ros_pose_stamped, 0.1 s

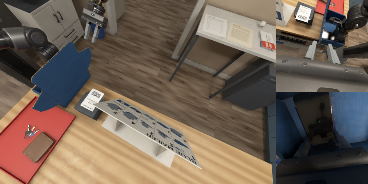R 509 43 25, 0 0 -100, 0 -100 0, 73. L 637 207 241, -6 -71 -70, -100 0 9, 33. Base. Camera 1047 -154 677, -13 41 -90, 90 42 7
right_pose: {position: {x: 0.5091, y: 0.0434, z: 0.0246}, orientation: {x: 1.000, y: 0.000, z: 0.000, w: 0.000}}
right_gripper: {position: 0.0726}
left_pose: {position: {x: 0.6369, y: 0.2066, z: 0.2413}, orientation: {x: 0.666, y: -0.639, z: 0.242, w: 0.298}}
left_gripper: {position: 0.0329}
base: {forward: 0.0000, left: 0.0000, turn_left: 0.000}

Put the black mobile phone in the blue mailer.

right_pose: {position: {x: 0.5087, y: 0.0428, z: 0.0254}, orientation: {x: 1.000, y: 0.000, z: -0.001, w: 0.000}}
right_gripper: {position: 0.0865}
left_pose: {position: {x: 0.6366, y: 0.2064, z: 0.2415}, orientation: {x: 0.666, y: -0.640, z: 0.242, w: 0.298}}
